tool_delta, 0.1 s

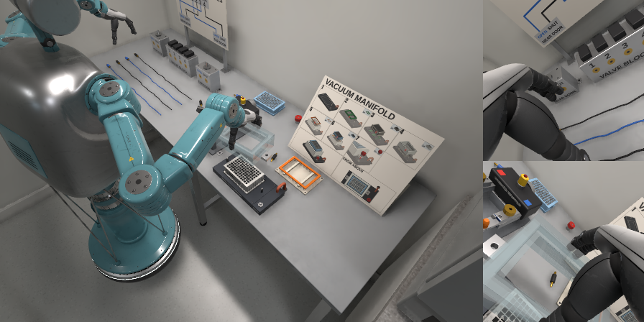R 1 664 665, 0 100 0, 63 0 77, 96, tips 15 -13 122, 21 113 119, 5 112 123. L -547 623 1279, 0 100 0, -53 0 -85, 96, tips 15 12 123, 21 -106 124, 4 -106 125. Base. Camera 1636, -1 77 64, 100 1 0

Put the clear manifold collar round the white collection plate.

R501500498t499523503i499478506m500479502 L499500500500500500500 B524510446
